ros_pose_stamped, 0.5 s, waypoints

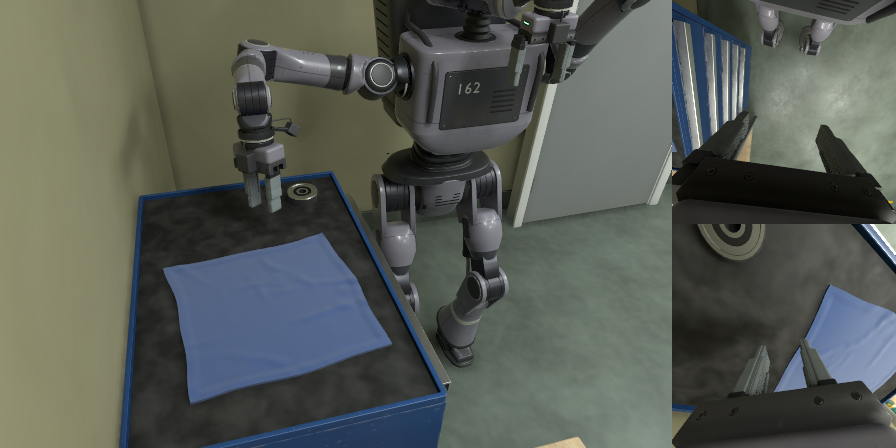R 354 -583 1037, 18 1 -98, 75 64 15, 44. L 342 -7 1242, 0 0 -100, 0 100 0, 94. Camera 1252 -670 1620, -79 21 -58, 25 97 0
right_pose: {position: {x: 0.3545, y: -0.5827, z: 1.0374}, orientation: {x: 0.422, y: 0.902, z: 0.042, w: 0.083}}
right_gripper: {position: 0.0440}
left_pose: {position: {x: 0.3415, y: -0.0073, z: 1.2422}, orientation: {x: 0.000, y: 1.000, z: -0.001, w: 0.000}}
left_gripper: {position: 0.0940}

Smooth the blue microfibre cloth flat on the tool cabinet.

right_pose: {position: {x: 0.4288, y: -0.6657, z: 1.0221}, orientation: {x: 0.656, y: 0.755, z: -0.005, w: 0.000}}
right_gripper: {position: 0.0350}
left_pose: {position: {x: 0.3414, y: -0.0073, z: 1.2422}, orientation: {x: 0.000, y: 1.000, z: 0.000, w: 0.000}}
